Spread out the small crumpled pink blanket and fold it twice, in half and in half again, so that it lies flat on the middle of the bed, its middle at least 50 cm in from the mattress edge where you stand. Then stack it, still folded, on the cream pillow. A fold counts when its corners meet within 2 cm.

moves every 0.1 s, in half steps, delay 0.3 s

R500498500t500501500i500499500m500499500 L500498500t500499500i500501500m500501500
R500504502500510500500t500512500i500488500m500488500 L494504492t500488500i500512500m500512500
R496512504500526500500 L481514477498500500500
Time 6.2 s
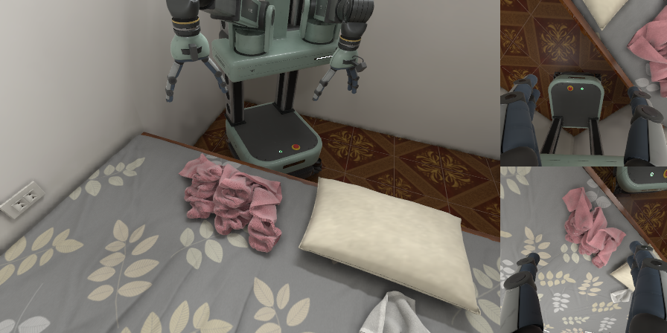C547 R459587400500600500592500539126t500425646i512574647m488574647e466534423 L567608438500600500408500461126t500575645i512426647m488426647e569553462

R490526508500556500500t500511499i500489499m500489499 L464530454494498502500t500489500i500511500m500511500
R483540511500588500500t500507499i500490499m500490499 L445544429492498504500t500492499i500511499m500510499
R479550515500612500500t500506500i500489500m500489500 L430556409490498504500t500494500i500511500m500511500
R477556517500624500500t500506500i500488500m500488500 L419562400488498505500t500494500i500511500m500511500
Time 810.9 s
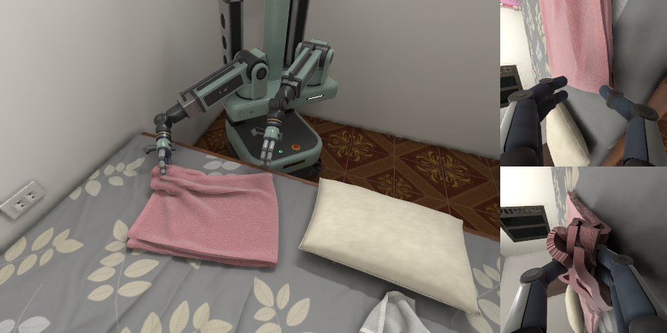C547 R414681409518531407494595531009t500479647i512506648m488506647e423654478 L512674416481558421513582556046t500532645i512469646m488469646e535636486

hold
hold
L502500500502500500500
hold
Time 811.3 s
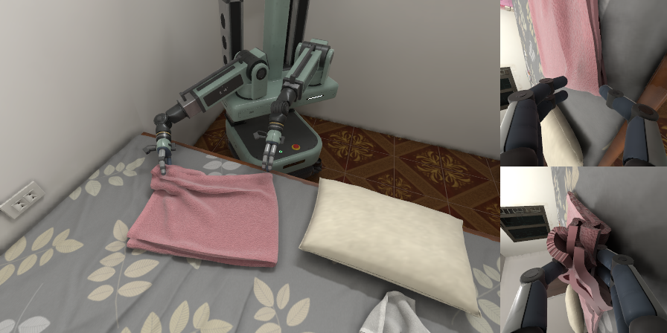C547 R414681409518531407494595531009t500479647i512506648m488506647e423654478 L514679417480560423515580559046t500532645i512469646m488469646e538638485

hold
hold
L502504496502498500500
L502510490504494500500
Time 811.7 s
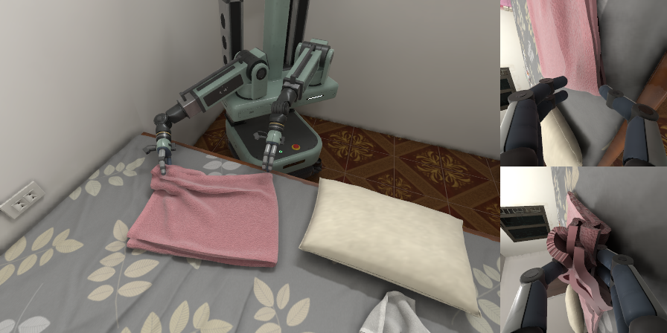C547 R414681409518531407494595531009t500479647i512506648m488506647e423654478 L514679417480561423515579559046t500532645i512469646m488469646e538638485

L503514486504492500500
L503516486506492500500
L503512482506492498500
L501506478506494498500
L501502476506496498500
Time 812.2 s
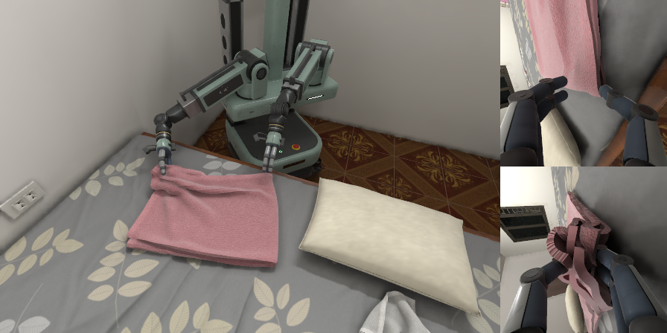C547 R414681409518531407494595531009t500479647i512506648m488506647e423654478 L514681415482563424513578561046t500532645i512469646m488469646e536639483

L501502476506498500500
L501502476506498500500
L501500474506498500500
L501500474504496500500
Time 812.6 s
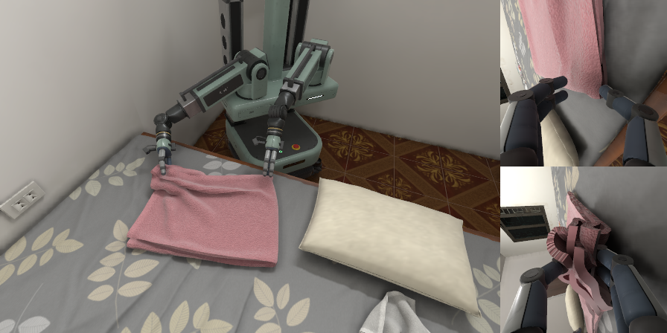C547 R414681409518531407494595531009t500479647i512506648m488506647e423654478 L514683411486566426512575564046t500532645i512469646m488469646e534639478

L501500476504496500500t500501500
L501500484
hold
hold
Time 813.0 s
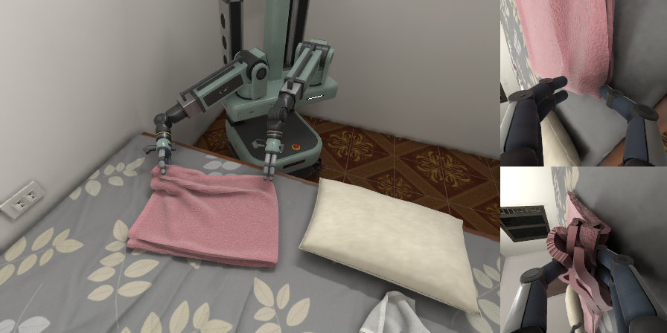C547 R414681409518531407494595531009t500479647i512506648m488506647e423654478 L514683407487568428511573567046t500532645i512469646m488469646e533638473

hold
hold
Lt500500501
L500502500
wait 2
Lt500501500
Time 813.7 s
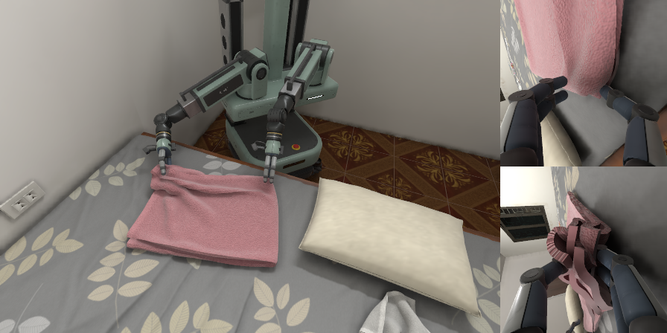C547 R414681409518531407494595531009t500479647i512506648m488506647e423654478 L514683406488569428511573568046t500532646i512469646m488469646e533638472

hold
L502500498t500502500
hold
L502500500
L500498506
L501498514498502500500t500502500
L501496520
L501496524496502500500
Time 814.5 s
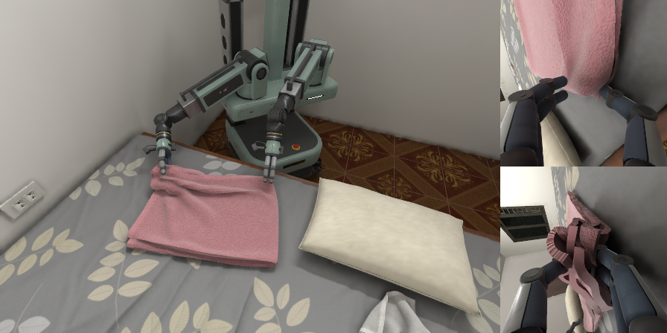C547 R414681409518531407494595531009t500479647i512506648m488506647e423654478 L514683406488569428511573568045t500531645i512469646m488469646e533638472

L501494524496502500500t500502500
L503494524496502502500
L509494520496502502500
L515494515
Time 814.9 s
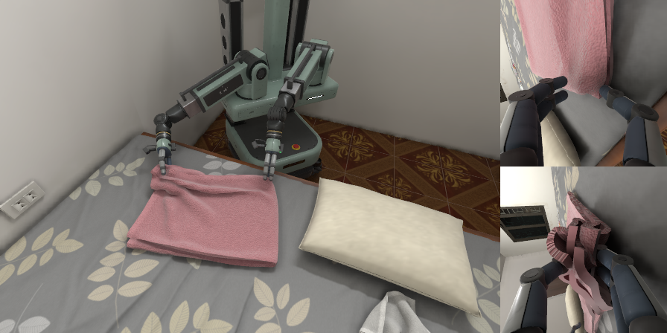C547 R414681409518531407494595531009t500479647i512506648m488506647e423654478 L514683409487568427512574567046t500532645i512469646m488469646e533638475

L521494511496500500500t500499500
L522492509496500500500
L522492509496500500500
L520494509496500500500
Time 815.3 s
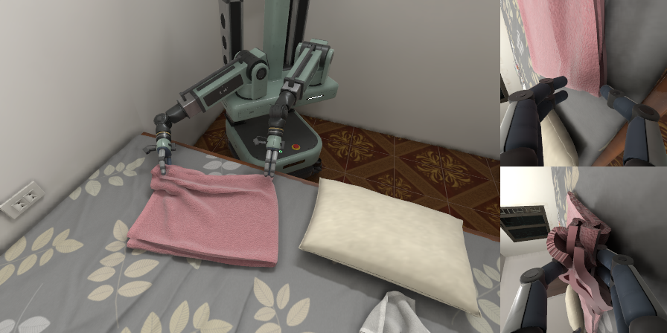C547 R414681409518531407494595531009t500479647i512506648m488506647e423654478 L516682412486566426512575565047t500533645i512469646m488469646e535638479

L514496507
hold
hold
L502498500
